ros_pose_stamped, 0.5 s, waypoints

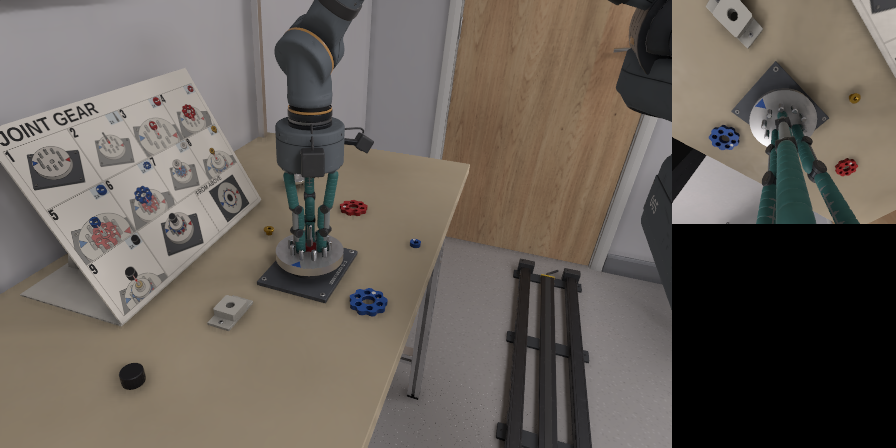R 570 -142 55, 0 1 -100, 100 -5 0, 23. Base. Camera 299 458 464, 31 -81 -50, -93 -37 2
pose: {position: {x: 0.5695, y: -0.1415, z: 0.0546}, orientation: {x: -0.723, y: -0.691, z: -0.001, w: 0.004}}
gripper: {position: 0.0232}
base: {forward: 0.0000, left: 0.0000, turn_left: 0.000}

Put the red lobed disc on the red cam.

pose: {position: {x: 0.5697, y: -0.1415, z: 0.0930}, orientation: {x: -0.723, y: -0.690, z: -0.001, w: 0.004}}
